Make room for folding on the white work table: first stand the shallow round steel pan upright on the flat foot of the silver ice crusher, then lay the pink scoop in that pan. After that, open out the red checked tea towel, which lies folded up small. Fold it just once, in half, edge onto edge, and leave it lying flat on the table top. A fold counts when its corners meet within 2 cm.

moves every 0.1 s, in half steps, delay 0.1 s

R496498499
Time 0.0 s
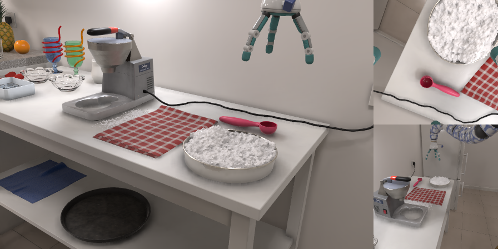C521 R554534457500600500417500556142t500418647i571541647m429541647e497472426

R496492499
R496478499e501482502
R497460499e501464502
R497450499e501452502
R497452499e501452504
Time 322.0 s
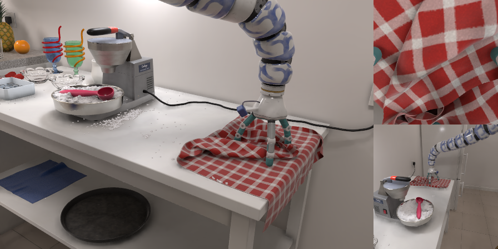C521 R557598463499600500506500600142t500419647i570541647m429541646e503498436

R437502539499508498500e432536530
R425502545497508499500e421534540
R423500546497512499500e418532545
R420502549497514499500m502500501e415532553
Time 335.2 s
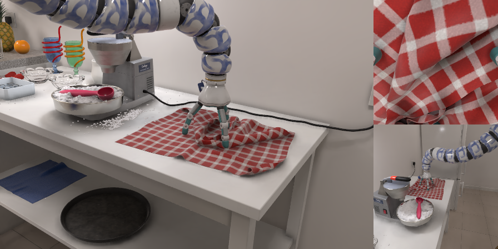C521 R523598487500600500599500487142t500419647i570541647m430540647e463514459

hold
hold
Ri496498501
hold
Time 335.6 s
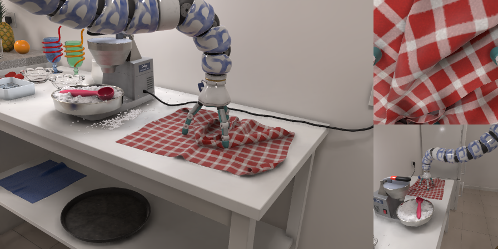C521 R523598487500600500599500487142t500419647i570541647m430540647e463514459

hold
hold
hold
hold
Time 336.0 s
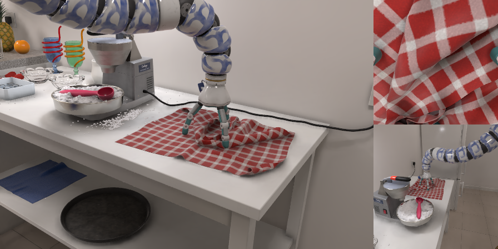C521 R523598487500600500599500487142t500419647i570540646m430540646e464514459

Rm501500500
hold
Ri496498502
hold
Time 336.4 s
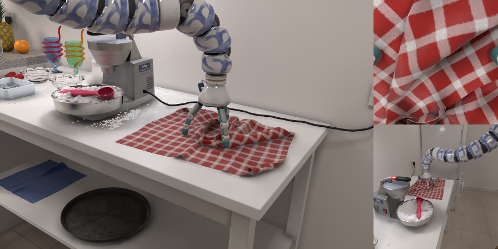C521 R523598487500600500599500487142t500419647i570541646m430541646e464514459

hold
Rm501499501
Ri496498502
R497486499
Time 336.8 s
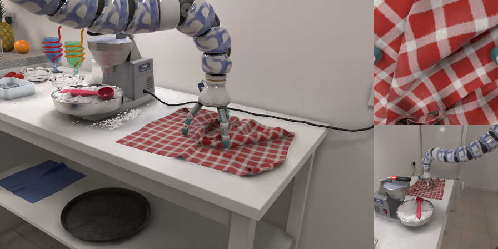C521 R523598487500600500599500487142t500419647i570540646m430541646e464514459

R497464499
R502442495m501499501
R507424489500500500500i500501500m500501500e498462513
R519418474501500497500i502501499m499501500
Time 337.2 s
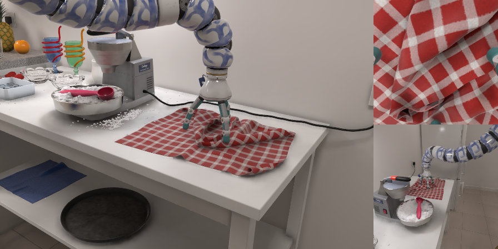C521 R524589486500600501599500487142t500419647i567539648m431540647e462511461

R537412455504500492500i503501499
R550410442505500490500
R552412437505500490500
R552420442503500490500
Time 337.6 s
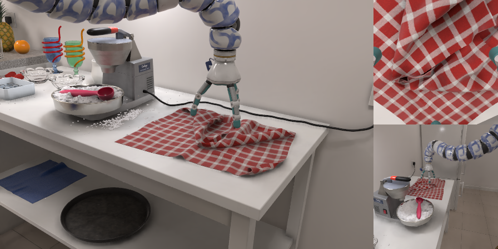C521 R531577478505600504599496487142t500419647i570540647m429541647e463506460

R542436451501500491500
R528454465
hold
hold
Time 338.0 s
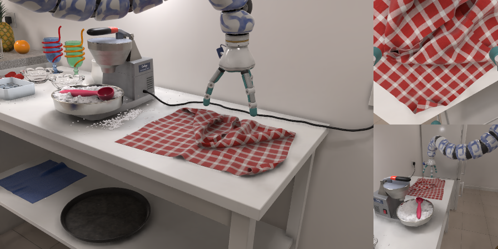C521 R537568472509600505599492487142t500419647i570540647m429541647e466503457

R499496498500500500500
R497498499
hold
hold
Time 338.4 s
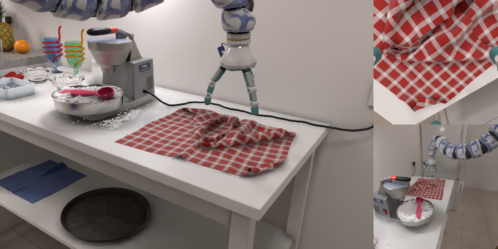C521 R537568472509600505599492487142t500419647i570540647m429541647e466503457

hold
hold
hold
hold
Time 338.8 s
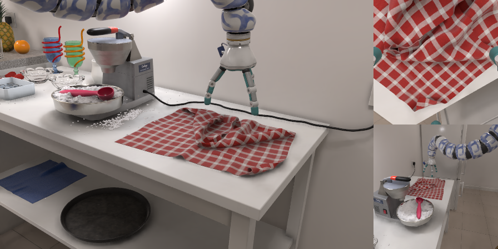C521 R537568472509600505599492487142t500419647i570540647m429541647e466503457

hold
hold
hold
hold
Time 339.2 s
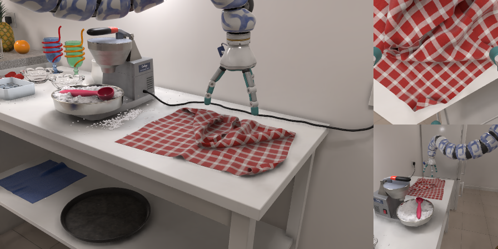C521 R537568472509600505599492487142t500419647i570540647m429541647e466503457

hold
hold
hold
hold
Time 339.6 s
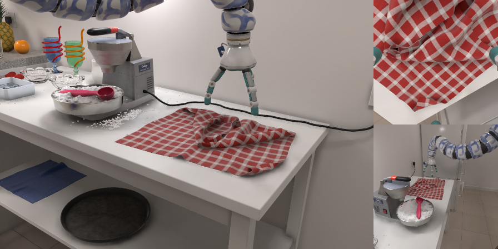C521 R537568472509600505599492487142t500419647i570540647m429541647e466503457

hold
hold
hold
hold
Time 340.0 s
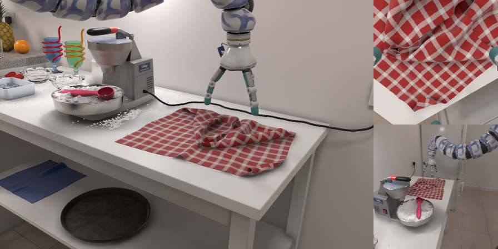C521 R537568472509600505599492487142t500419647i570540647m429541647e466503457

hold
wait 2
R499504490503502497500t500502500i499500500m502499500
R499510479504504494500t500512500i490495500m510494500
R500516470506506492500t500512500
